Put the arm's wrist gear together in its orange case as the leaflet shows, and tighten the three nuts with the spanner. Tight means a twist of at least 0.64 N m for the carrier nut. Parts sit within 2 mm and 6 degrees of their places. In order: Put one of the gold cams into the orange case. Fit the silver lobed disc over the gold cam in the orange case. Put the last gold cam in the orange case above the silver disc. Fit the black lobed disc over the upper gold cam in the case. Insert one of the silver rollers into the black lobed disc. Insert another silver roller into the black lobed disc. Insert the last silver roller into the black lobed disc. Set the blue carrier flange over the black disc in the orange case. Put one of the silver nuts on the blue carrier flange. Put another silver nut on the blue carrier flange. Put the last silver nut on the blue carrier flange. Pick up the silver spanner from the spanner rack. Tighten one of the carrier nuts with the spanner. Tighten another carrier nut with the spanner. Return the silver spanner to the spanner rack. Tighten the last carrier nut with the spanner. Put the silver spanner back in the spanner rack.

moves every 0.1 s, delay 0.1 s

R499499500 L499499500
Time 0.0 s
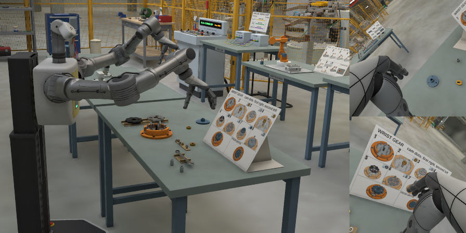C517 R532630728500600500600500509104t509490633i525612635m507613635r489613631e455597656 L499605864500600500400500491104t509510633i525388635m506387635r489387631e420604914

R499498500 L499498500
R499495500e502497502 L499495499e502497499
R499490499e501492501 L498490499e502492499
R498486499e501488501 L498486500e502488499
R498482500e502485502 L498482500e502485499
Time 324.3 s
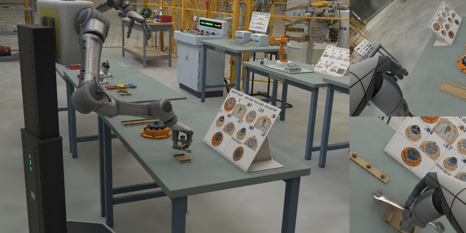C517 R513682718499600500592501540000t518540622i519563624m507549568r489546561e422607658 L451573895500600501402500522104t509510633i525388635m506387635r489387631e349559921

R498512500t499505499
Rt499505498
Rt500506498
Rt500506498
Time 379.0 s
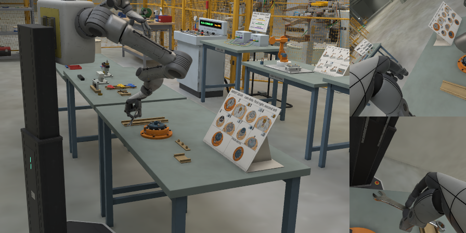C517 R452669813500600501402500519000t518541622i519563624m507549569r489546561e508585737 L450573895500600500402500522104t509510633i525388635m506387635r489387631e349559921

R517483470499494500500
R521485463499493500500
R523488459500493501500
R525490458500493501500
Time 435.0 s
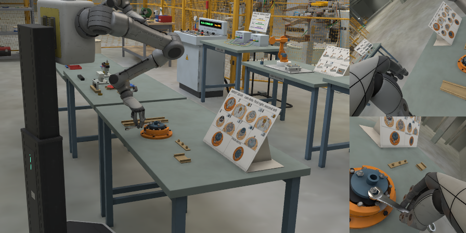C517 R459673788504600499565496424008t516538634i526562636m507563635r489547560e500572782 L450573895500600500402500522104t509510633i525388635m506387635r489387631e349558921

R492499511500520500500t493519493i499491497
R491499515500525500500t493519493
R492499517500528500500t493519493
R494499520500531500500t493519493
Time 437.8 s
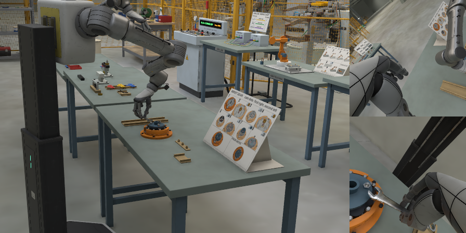C517 R459671822498600496425497434008t516538634i527562636m507563635r489547560e501578774 L450573895500600500402500522104t509510633i525388635m506387635r489387631e348558921

R478500470499460499500t494518493e490498519
R482499467499460500500t494518493e492497516
R487499464499460500500t494518493e494496513
R493499462499459500500t494518494
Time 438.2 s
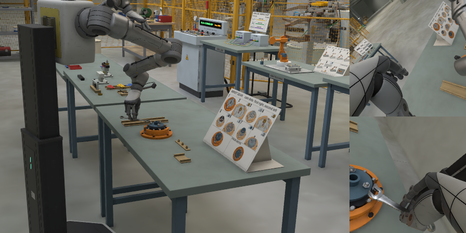C517 R450671807501600496483497402008t517538634i527562636m507563635r489547560e499576781 L450573895500600500402500522104t509510633i525388635m506387635r489387631e349559921

R498499462500459499500t494518494
R503500462500460499500t494518494
R507500465499463500500t494518493
R511501470499466500500t494518493
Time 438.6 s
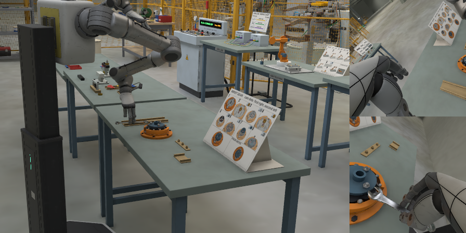C517 R450671794503600498535497406008t516538634i527562636m507563635r489547560e498574783 L450573895500600500402500522104t509510633i525388635m506387635r489387631e349559921

R514504477500472499500t494518493
R515504485500479499500t494518493
R509502492500488500500t494518494
R503500496t494518494
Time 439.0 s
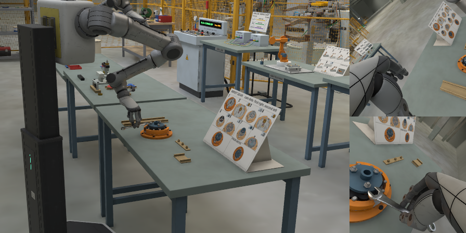C517 R456673786504600499567496426008t517538634i527562636m507563635r489547560e499572783 L450573895500600500402500522104t509510633i525388635m506387635r489387631e349559921

Rt494518494
Rt494518493
Rt494518493
R501500500500501498500t494518493
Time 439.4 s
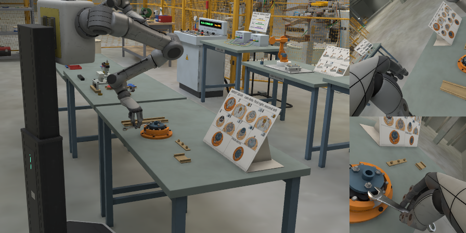C517 R456673785504600499568497427008t516538634i527562636m507563635r489547560e499572783 L450573895500600500402500522104t509510633i525388635m506387635r489387631e349559921

R501500501500502497500t494518493
R502500501t494518493
R502499500t494518494
R503499500t494518494i498490496
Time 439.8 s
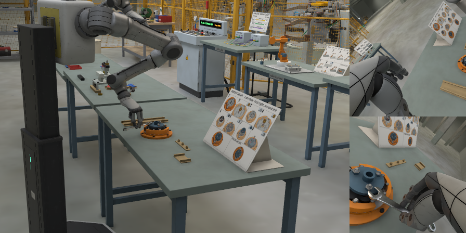C517 R457673786507600499567495426008t517538634i527562636m507563635r489547560e498572784 L450573895500600500402500522104t509510633i525388635m506387635r489387631e349559921

R502499500t494518494
Rt494518493
Rt494518494i497491497
Rt494518494
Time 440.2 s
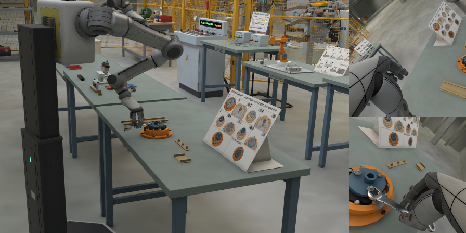C517 R458673787507600499567495426008t516538634i526562636m507563635r489547560e499572784 L450573895500600500402500522104t509510633i525388635m506387635r489387631e349559921

Rt494518494
Rt494518493
R502499500t494518493i498490496
R504499501t494518493
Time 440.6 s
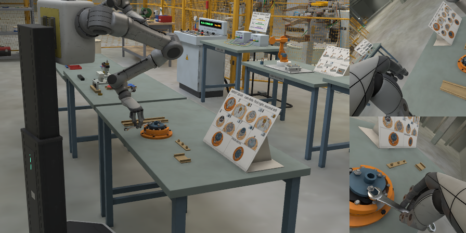C517 R458673787507600499567495426008t516538634i526562636m507563635r489547560e499572784 L450573895500600500402500522104t509510633i525388635m506387635r489387631e349559921

R505500501t494518493
R504500501500501500500t494518494
R500499503500506500500t494518494
R495499506500512499500t494518494
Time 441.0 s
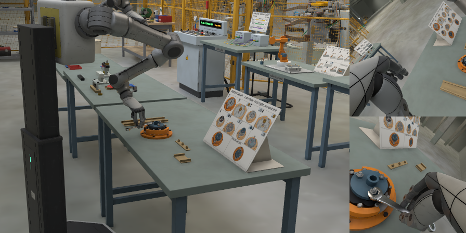C517 R459673788506600498564495423008t516538634i526562635m507563635r489547560e499571783 L450573895500600500402500522104t509510633i525388635m506387635r489387631e349559921

R492500509500518499500t494518494
R491499513500523500500t494519494
R492499515500526501500t494519494
R493500517500528500500t494519493
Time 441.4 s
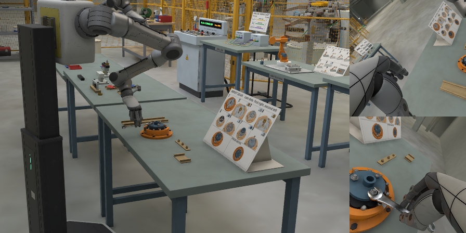C517 R456673794506600496536494407008t516538634i526562635m507563635r489547560e499573783 L450573895500600500402500522104t509510633i525388635m506387635r489387631e349559921

R495499518500528500500t494518493
R497499519501528500500t494519493
R499500520501529500500t494518493
R502500519500529500500t494518493
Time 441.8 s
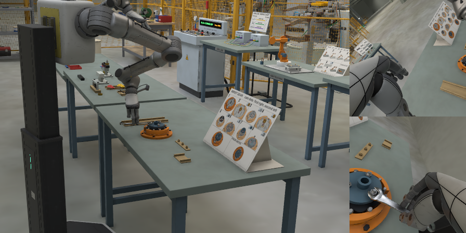C517 R454673803504600494494494400008t516538634i526562635m507563635r489547560e499576781 L450573895500600500402500522104t509510633i525388635m506387635r489387631e349559921

R504500518500528500500t494518493
R506499518501528500500t494518494i499491497
R508499517501528500500t494518494
R509500515501526500500t494518494
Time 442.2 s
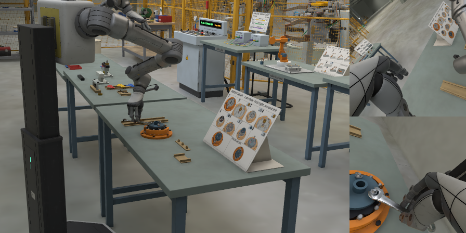C517 R457673812501600492449494414008t516538634i527562636m507563635r489547560e500578776 L450573895500600500402500522104t509510633i525388635m506387635r489387631e349559921

R510500512501523500500t494518494
R510499510501520500500t494518493
R509499507501517500500t494518493e504499493
R508499505501514500500t494518493
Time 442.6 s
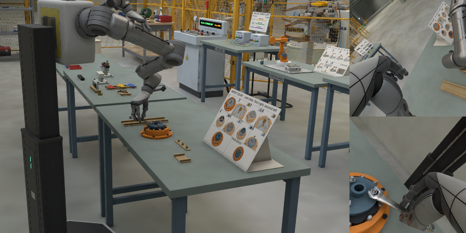C517 R461673816499600492428494431008t516538634i527562636m507563635r489547560e502578772 L450573895500600500402500522104t509510633i525388635m506387635r489387631e349558921

R506499504501511500500t494518494
R504500502500508500500t494518494
R503499501500505500500t494518494
R501499499t495518493
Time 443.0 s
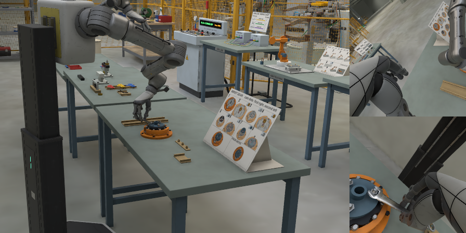C517 R463673818498600493419494441008t516538634i527562636m507563635r489547560e503578770 L450573895500600500402500522104t509510633i525388635m506387635r489387631e349558921

Rt495518493
Rt495518493
R501498499501501500500t495518494
R503498501501506500500t495518494
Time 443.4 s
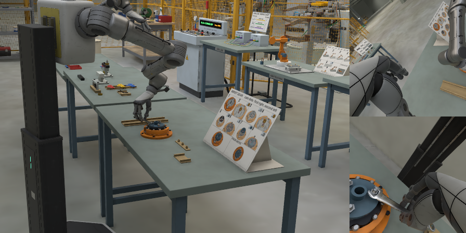C517 R463673818498600493419495442008t516538634i527562636m507563635r489547560e504578769 L450573895500600500402500522104t509510633i525388635m506387635r489387631e349558921

R506499503500511500500t495518494
R508500503500513500500t495518493
R508500503500512500500t495518493
R507499502500510500500t495518493
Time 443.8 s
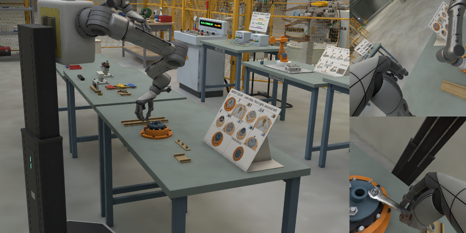C517 R466673820497600493410494457008t516538634i527562636m507563635r489547560e505579766 L450573895500600500402500522104t509510633i525388635m506387635r489387631e349558921

R505499501501508500500t495518494i497490496
Rt495517494m499492496
Rt495517494
R500499499500500500500t495517494
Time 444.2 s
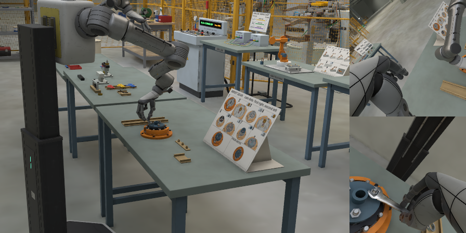C517 R467673820496600494407494463008t516538634i526562635m507563635r489547560e506579764 L450573895500600500402500522104t509510633i525388635m506387635r489387631e348558921

Rt495518494
R501499500500501500500t495518494
R503499500500504500500t495518494
R505499501500508500500t495517493
R506499501500509500500t495517494e502499496
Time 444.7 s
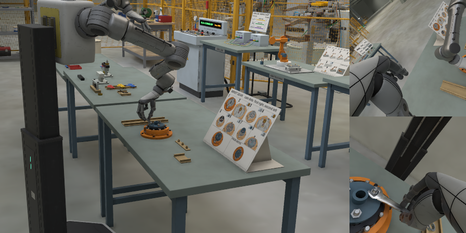C517 R468673821496600494405494469008t517538634i526562636m507563635r489547560e506579763 L450573895500600500402500522104t509510633i525388635m506387635r489387631e349558921

R507499501501509500500t495517494e503498496
R506499501501507500500t495516494
R505499500500505500500t494516494
R503499500500503499500t494516495
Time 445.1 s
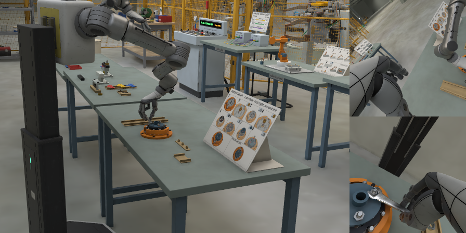C517 R470673821495600494402494479008t517539634i526563636m507564635r489547560e507579760 L450573895500600500402500522104t509510633i525388635m506387635r489387631e349559921

Rt494516495
Rt494516495m499490496
Rt494516494
Rt494516494
R500499499500498500500t494516494
R498499499500495500500t494515494m500489495
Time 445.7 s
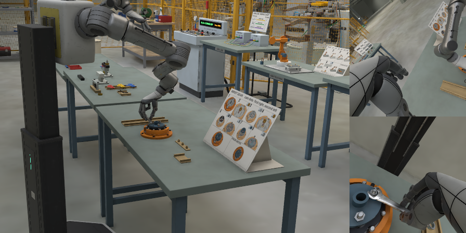C517 R470673821496600494402495479008t517539634i526563636m506565635r489547560e507578760 L450573895500600500402500522104t509510633i525388635m506387635r489387631e349559921

R496499498500493500500t494516494
R496499498500494500500t495516494m500491496
R496499502500496500500t495517493
R497499506t495518493
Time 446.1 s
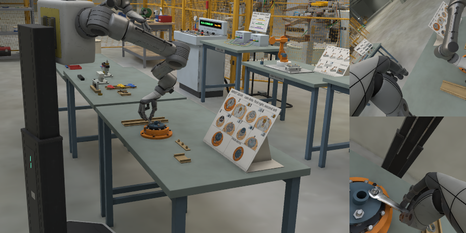C517 R469673821496600494404494471008t516538634i526562635m507563635r489547560e506579763 L451573895500600500402500522104t509510633i525388635m506387635r489387631e349559921

R498498509t495518494
R499497510t495518494
R499498506t495518494
Rt495518494
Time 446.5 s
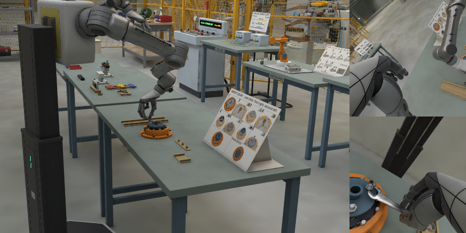C517 R468673826496600494405494470008t516538634i526562635m507563635r489547560e504579767 L450573895500600500402500522104t509510633i525388635m506387635r489387631e349559921

Rt495518494
Rt495518494
R500497498t495518494
R500489499t495518494
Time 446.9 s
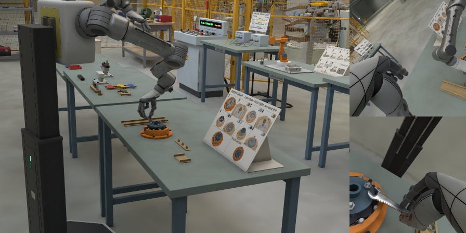C517 R468673826496600494405494470008t516538634i526562635m507563635r489547560e505579766 L450573895500600500402500522104t509510633i525388635m506387635r489387631e349559921

R500481498t495518494
R502482494t495518494
R504487487t495518494m499493497e508489491
R510490473t495518494e512488479
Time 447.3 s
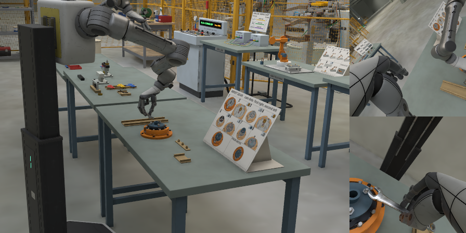C517 R469666824496600494405495470008t516538634i526562635m507563635r489547560e508574763 L450573895500600500402500522104t509510633i525388635m506387635r489387631e348559921

R517491459t495518494e515488465
R520494450500499500500t495518493e514489458
R520496448t495518493e511490458
R519497449t495518493e509489459
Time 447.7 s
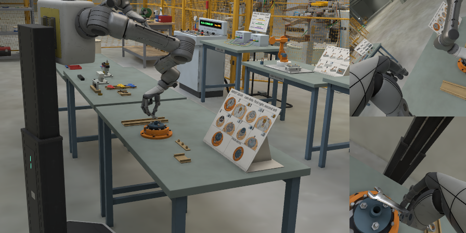C517 R476663807497600495405495470008t516538634i526562635m507563635r489547560e514569745 L450573895500600500402500522104t509510633i525388635m506387635r489387631e348558921

R520498450t495518494e507488460
R520498450500499500500t495518494
R519499450t495518494
R519501449499499500500t495518494
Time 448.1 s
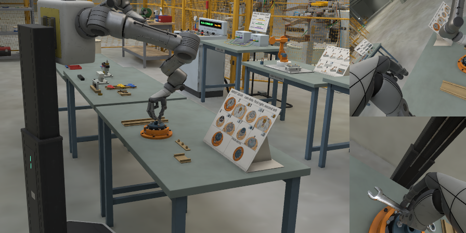C517 R485663785497600495405495469008t516538634i526562635m507563635r489547560e516563726 L450573895500600500402500522104t509510633i525388635m506387635r489387631e348559921

R520501449t495518494e499487466
R520501450t495518494
R520501451t495518494
R519503450499499499500t495518494
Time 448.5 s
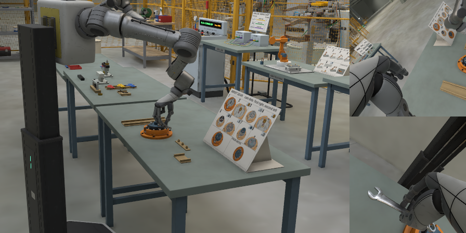C517 R494664764496600495405495468008t516538634i526562635m507563635r489547560e515558710 L451573895500600500402500522104t509510633i525388635m506387635r489387631e349559921

R519503450t495518494
R519503450500499500500t495518493e493490474
R519504451500499500500t495518493e493490477
R519506451t495518493e493493480
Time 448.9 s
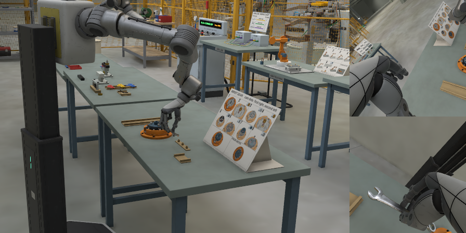C517 R502665742497600495406495467008t516538634i526562635m507563635r489547560e511554697 L451573895500600500402500522104t509510633i525388635m506387635r489387631e349558921

R519508451499499499500t495518494
R518510451t495518494
R518512454t495518494
R515515462t495518494
